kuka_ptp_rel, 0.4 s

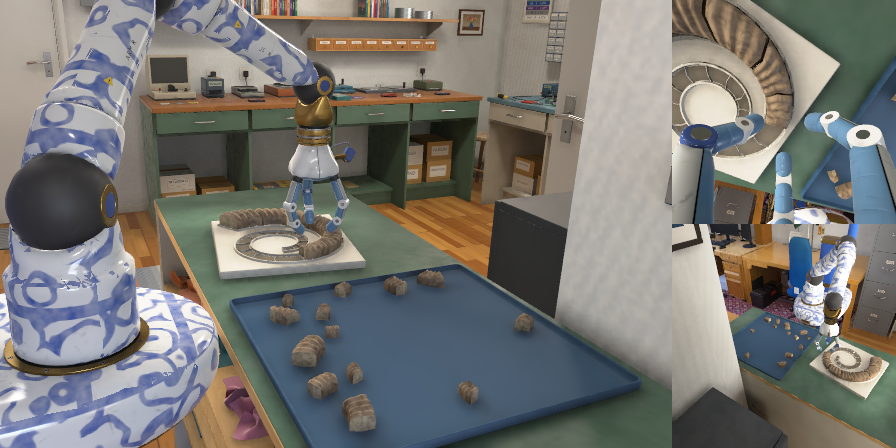R joints -65 39 -45 95 33 58 109, 481 295 87, 0 0 -100, -16 -99 -1, 48, tips 0 -32 146, 28 16 147, -27 15 147. Torso joints 530. Base. Camera 85 -689 441, 39 86 -32, 91 -40 2

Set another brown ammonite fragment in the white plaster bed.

PTP_REL {A1 -2.50, A2 -7.45, A3 -6.14, A4 13.60, A5 -0.99, A6 -4.86, A7 -1.15}
GRIP(47.0)
